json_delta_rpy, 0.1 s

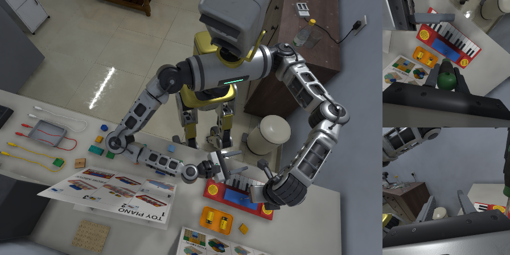R 367 -19 216, 0 100 -6, 100 0 0, 54. L 504 -21 249, 0 0 -100, 22 98 0, 33. Base. Camera 477 -294 937, -37 16 -92, 27 96 6

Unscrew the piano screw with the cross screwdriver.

{"left": {"position": {"x": -0.1, "y": -0.2, "z": -6.6}, "grip": 0.21}}
